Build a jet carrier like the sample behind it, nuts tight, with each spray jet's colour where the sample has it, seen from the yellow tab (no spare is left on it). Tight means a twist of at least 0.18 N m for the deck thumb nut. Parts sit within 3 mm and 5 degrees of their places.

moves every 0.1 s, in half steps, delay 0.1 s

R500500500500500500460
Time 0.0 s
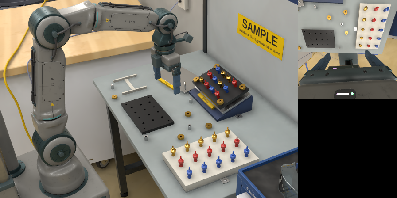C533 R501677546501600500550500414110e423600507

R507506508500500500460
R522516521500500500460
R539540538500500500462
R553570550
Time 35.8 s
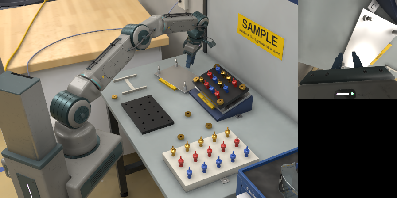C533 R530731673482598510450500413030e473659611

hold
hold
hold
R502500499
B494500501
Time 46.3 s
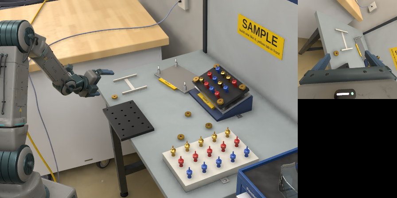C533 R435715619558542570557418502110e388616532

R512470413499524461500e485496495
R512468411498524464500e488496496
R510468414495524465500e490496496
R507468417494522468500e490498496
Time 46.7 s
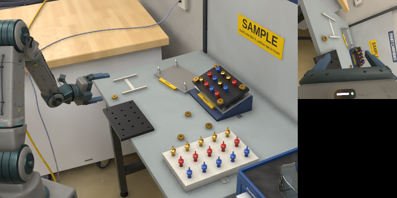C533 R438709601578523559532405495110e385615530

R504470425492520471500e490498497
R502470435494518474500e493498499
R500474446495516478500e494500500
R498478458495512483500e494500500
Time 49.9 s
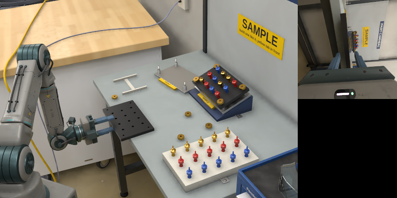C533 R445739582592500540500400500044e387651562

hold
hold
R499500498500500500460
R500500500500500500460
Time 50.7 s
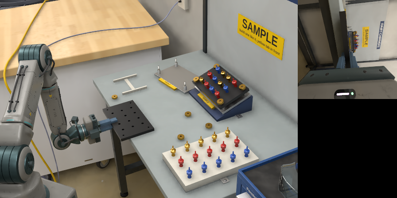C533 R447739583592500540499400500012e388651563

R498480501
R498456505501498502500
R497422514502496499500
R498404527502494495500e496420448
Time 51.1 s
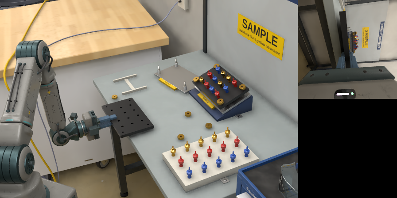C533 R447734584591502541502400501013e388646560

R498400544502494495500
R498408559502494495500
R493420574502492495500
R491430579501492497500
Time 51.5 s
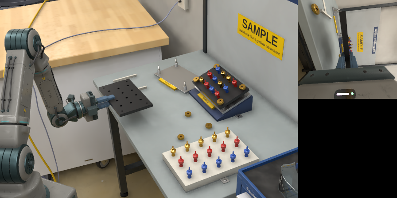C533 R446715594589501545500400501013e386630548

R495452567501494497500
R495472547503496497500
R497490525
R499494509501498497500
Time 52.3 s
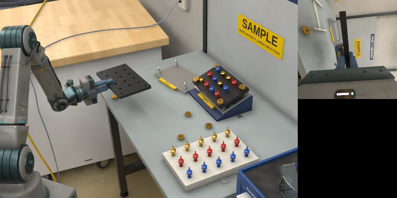C533 R445707607587500549500400500013e385625544

B516500494
B529500488
B541499482
B551499477
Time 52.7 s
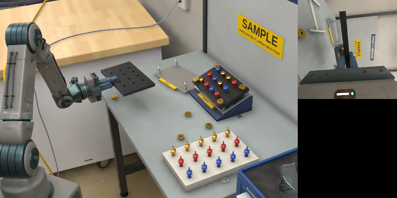C533 R451707613588500547500400500013e388625549

B559499475
B565498474
B568498472
B568498472
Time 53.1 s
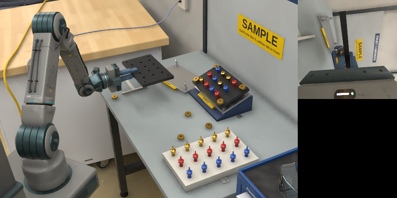C533 R473707629591500540500400500013e405625569

B566498474
R499496498 B562498475
B556499478
B547499483
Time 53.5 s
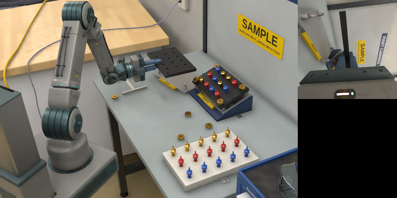C533 R498707645594501533500400500013e425625590

B537499486
B525500490
B512500496
R495494498
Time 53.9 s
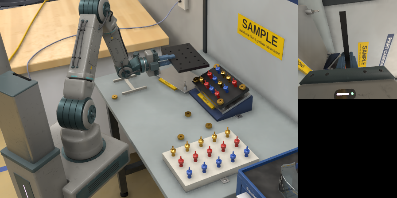C533 R511707652596501530500400501013e438625603

hold
hold
hold
hold
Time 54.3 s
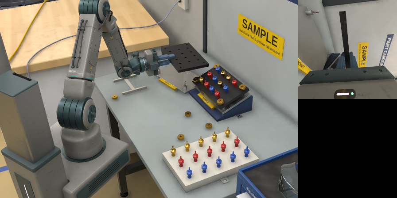C533 R510707652595500530500400500013e438625603

R481496506501494497500
R463498515499486498500
R457512522500480500500
R471532520500478500500
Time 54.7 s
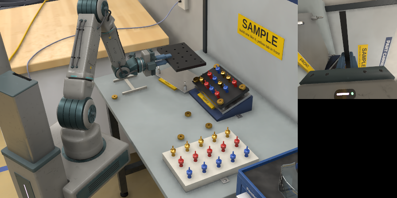C533 R506707654593501536501400501013e437625603

R505554513500476500500
R536562503500474500500
R542556496500478500500
R528542495499484498500
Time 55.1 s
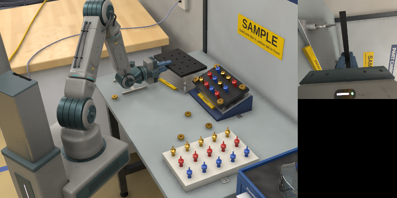C533 R508718657585503553503400501013e441630607

R512520497499492498500
R504506498
hold
hold
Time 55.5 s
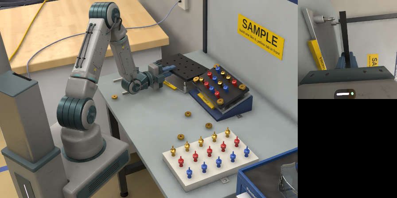C533 R510723656582504557503400503013e446634609

R500496500503498497500
R499496498
R497500493501498497500
R495504487501498497500
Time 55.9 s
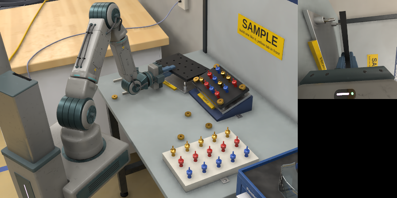C533 R510723656581503558503400502013e446635610

R497510486
R499514492502498499500
R499516498e513514506
R499520498
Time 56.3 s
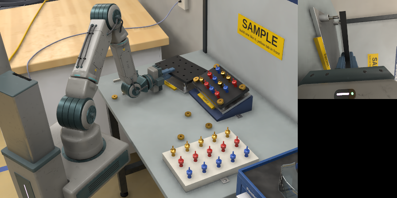C533 R509725654580502559502400501013e447637611

R500518500499500503500
hold
hold
R500504500
R500492500
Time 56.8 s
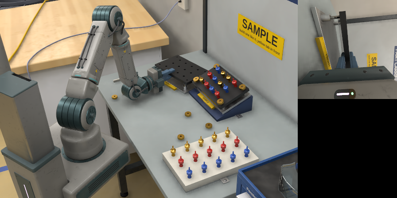C533 R509726654580500559500400500013e448639612

R500480500
R499474498
R499478498
hold
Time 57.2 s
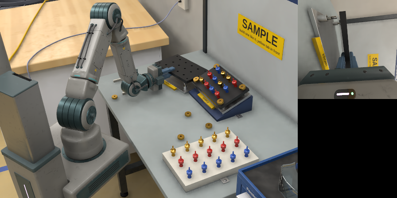C533 R509723654580504559504400502013e447634609

hold
hold
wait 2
R501494502
hold
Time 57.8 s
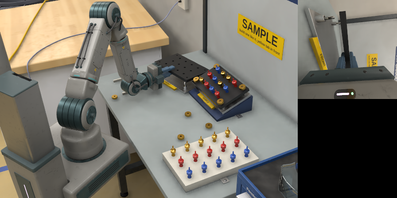C533 R509722654580504559503400502013e447634608

R502494499
hold
hold
R497500503
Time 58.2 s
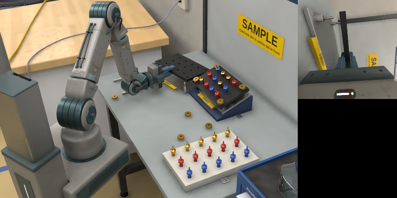C533 R509722654580504559503400502013e447633608

R492502507
R489502511501502497500
R491500510
hold
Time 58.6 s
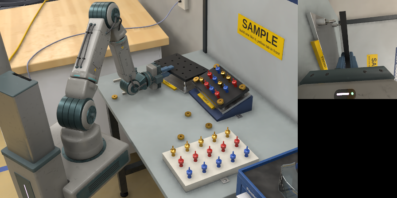C533 R508723656581504558503400502013e446634609

hold
R500496500503500497500
hold
R500498500
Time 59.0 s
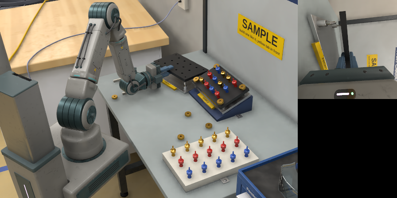C533 R507723657581503559503400502013e446634609

hold
R500506500
R498512501
R498518501
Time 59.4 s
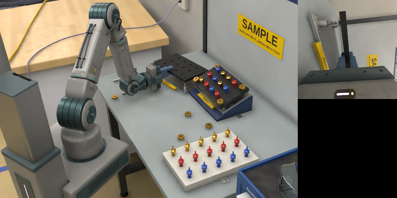C533 R507724657581503559503400501013e446635610

R499514498
R499512498
hold
R500496500
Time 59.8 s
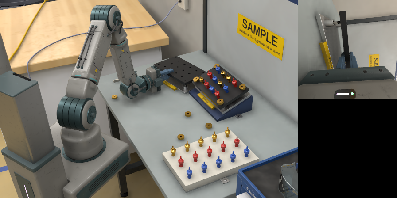C533 R507727657581503559503400502013e446638612

hold
R502498499500500500510
R501502497497500503506
R502506495495500509500
R502506495494500511500
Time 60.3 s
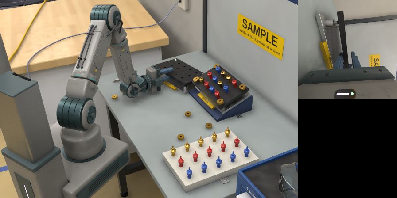C533 R507727657581504558504400502024e446638612

R503506492492500512500
R502510495490500513500
R502510495490500513503
R500510496492500512500
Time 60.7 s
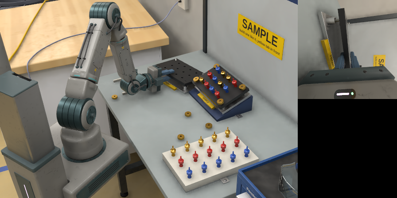C533 R508729655580515558513401509019e447634608

R499508498493500509500
R497508499495500509500
R498506501494500507500
R497506499494500507500
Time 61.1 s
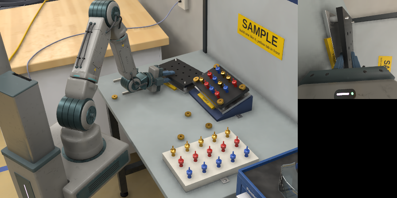C533 R508731655579524556520403514022e447631606

R498506501496500506500
R497502499498500505500
R498500501
hold
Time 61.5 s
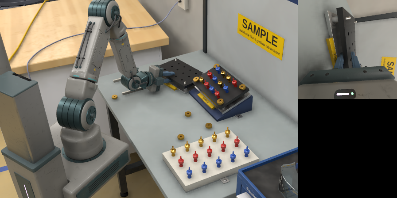C533 R508732655578529556524404517022e446630605

hold
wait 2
R500502500
R502502499
hold
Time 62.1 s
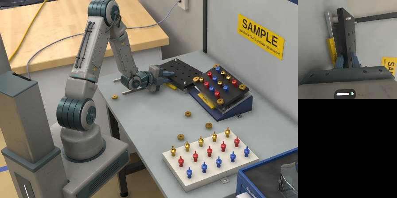C533 R508732655578529556524404517022e446630605

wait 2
R490496491
R478492483
R465486477
R462482475
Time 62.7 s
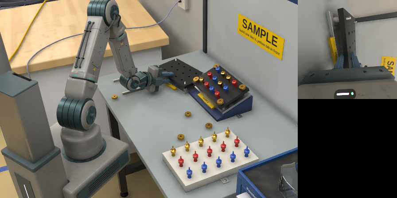C533 R506732653578529556524404517022e445629604

R466468475e484468472
R475456480
R485458489
R490468496
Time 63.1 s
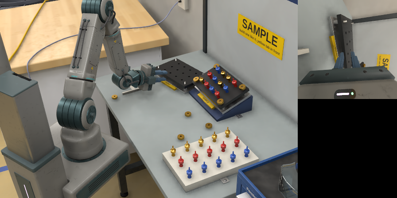C533 R499725648578529556524404517022e442622599

R497482497
R499494498
hold
hold
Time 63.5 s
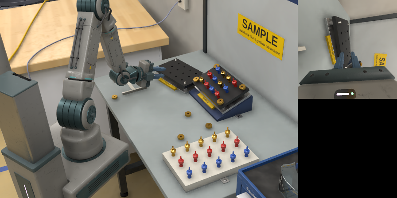C533 R498721647578529555524404517022e440619595

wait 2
R506494487500500515520
R513492469499500530500
R524494443498500548500
R531504427494500559500
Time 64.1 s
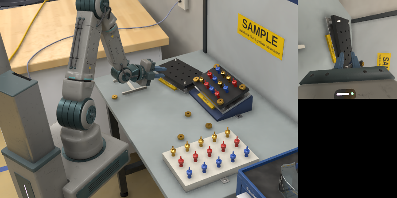C533 R499720645575537555534407517022e440615589

R531506423491502558500
R528508426491504551500
R525510434488504546500
R522510443488504535500
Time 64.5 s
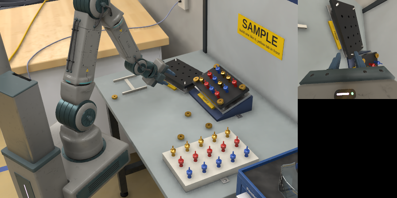C533 R505722630555566552567428520042e444606568

R518510454489504526500
R513510462490504523500
R515508462490506523500
R516508459489506522500
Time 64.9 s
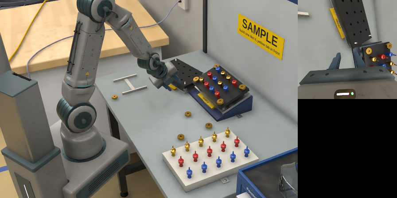C533 R509724620540580545581446523042e449605557

R519510451486506525500
R529518423478512537500
R539524400467520546500
R538532396460524546500
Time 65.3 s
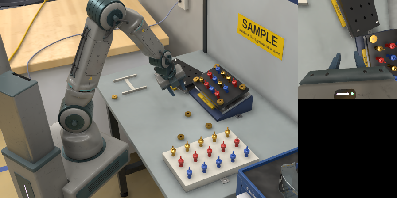C533 R513726609526591533591466523042e459607545

R530536410459524538500
R521536435467522526500
R513530462476516516500
hold
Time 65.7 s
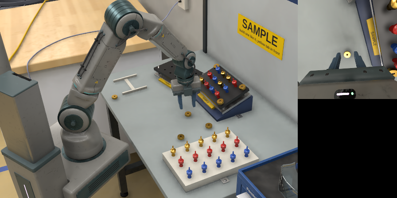C533 R520733591503600506599497512042e471614544

R501506497
hold
hold
hold
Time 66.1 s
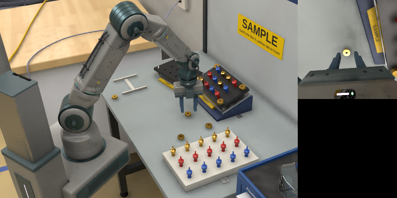C533 R521735589500600501600500508042e473615546

hold
hold
R498500501
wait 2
R498510501
R496522502
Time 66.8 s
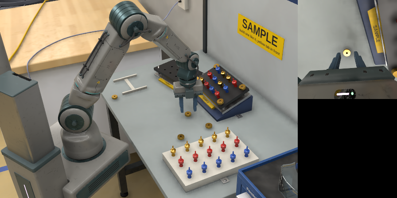C533 R520735589500600501600500508042e473615546

R496528502
R498524501
R500514500
hold
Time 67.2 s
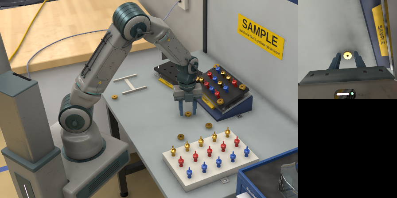C533 R520740590500600501600500508042e476617548

hold
R500498500500500500460
R500498500500500500460
R500500500500500500472
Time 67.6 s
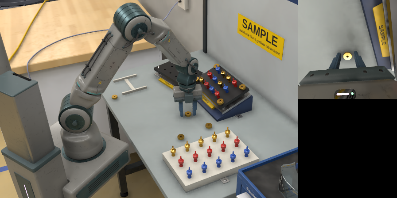C533 R520741590500600501600500508028e476617548

hold
hold
hold
R501480502500508500500
R500462506500522500500
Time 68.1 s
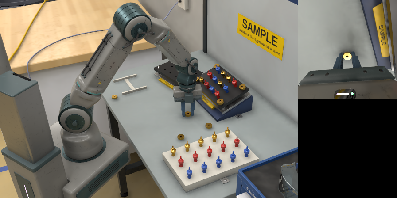C533 R520741590500600501600500508024e476617548

R500446526500542500500
R500442548498560501500
R501446566498570501500
R500458575500572500500
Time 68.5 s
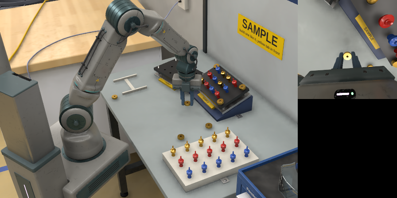C533 R520731595500600500598500481024e470614551

R503466581500572500500
R503472583500572500500
R503476583500572500500
R501482584499572498500
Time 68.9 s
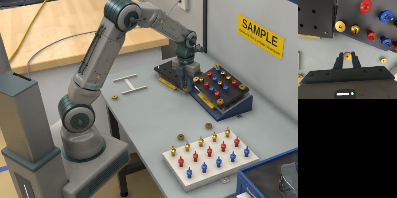C533 R520723613500600500571500430024e468614561

R502486585499572498500
R503490583500568500500
R503498566502556499500
R501504545502540499500
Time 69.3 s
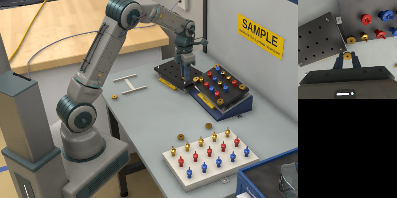C533 R521720630500600500529500404024e468618572

R499504524502522499500
hold
hold
hold
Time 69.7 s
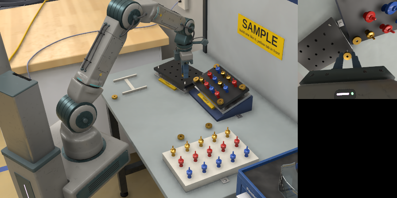C533 R521721635500600500515500401024e468621577

R500516500
R500532500
R500540500
R500536500
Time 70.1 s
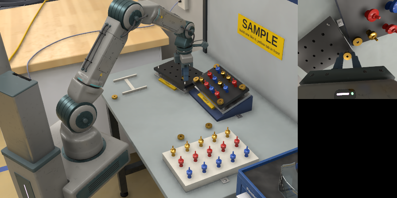C533 R521725635500600500515500401024e469622578

R499522498
R500508500
hold
hold
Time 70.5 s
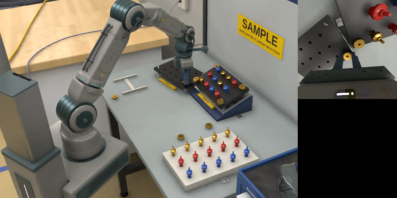C533 R521729635500600501515500401024e470623579

R499500498500546500500
R499500498500594500500
R499502498500616500500
R497502499498618501500
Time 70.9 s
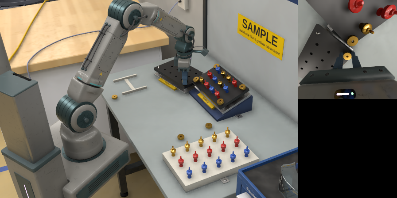C533 R521729634500600500483500401024e468623581

R498502501498618501500
R498502501500618500500e480502521
R498502501500618500500
R496502502500610500500
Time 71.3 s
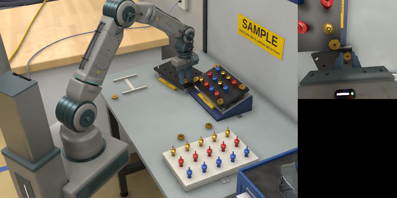C533 R521729634500600500410500457024e463623586

R497500503500570500500
hold
R497500503500504500500
hold
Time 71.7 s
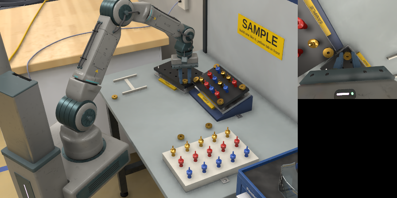C533 R521729634500600500400500498024e460623589

hold
R500500500500500500500
hold
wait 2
R499500503500450500510
